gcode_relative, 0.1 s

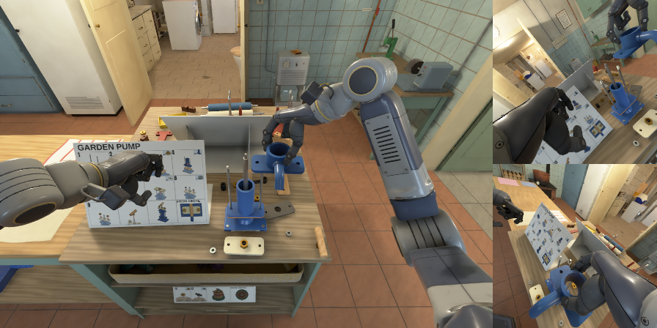R 530 -73 370, -20 25 -95, 81 59 -1, 49, tips 17 12 125, 23 75 125, 6 77 125, -10 43 56, -22 42 51. L 459 206 330, 25 -18 -95, -92 26 -29, 20, tips 17 -23 106, 17 -72 108, 6 -43 74, -10 -40 66, -21 -39 60. Base. Head 0 43. Camera 117 0 718, 73 0 -68, 0 -100 0

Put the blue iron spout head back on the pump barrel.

T1 G91 G1 X12.1 Y16.4 Z-0.3 A-0.1 B0.5 C-0.2 S34.1
T2 G91 G1 X0.1 Y0.3 Z-0.1 A0.0 B0.0 C0.0 S20.1
